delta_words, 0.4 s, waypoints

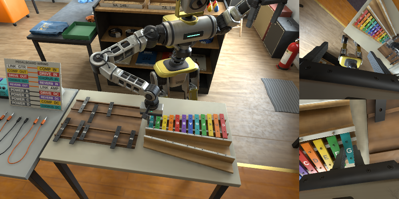R 8 801 646, 0 100 0, -99 0 15, 21. L 437 315 750, 0 100 0, -94 0 -34, 110. Base. Camera 852, 0 70 71, 100 0 0

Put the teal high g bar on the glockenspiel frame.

R open 15 L right 0 B500500500
